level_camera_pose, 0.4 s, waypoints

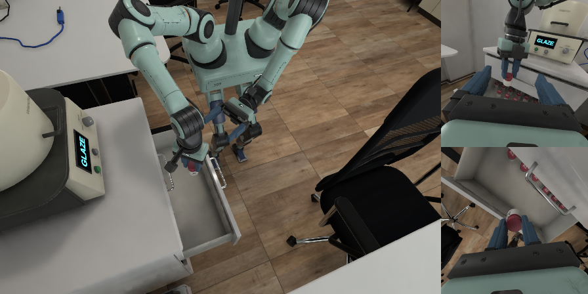R -57 678 354, 0 100 1, -94 0 34, 31. L 24 613 455, -68 0 -73, -73 0 68, 94. Camera 1496, 4 85 53, 100 -5 0
R486670338500600501406500534031 L506653364432500427427500568094

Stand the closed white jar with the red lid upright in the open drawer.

R486711337500600500401500514000
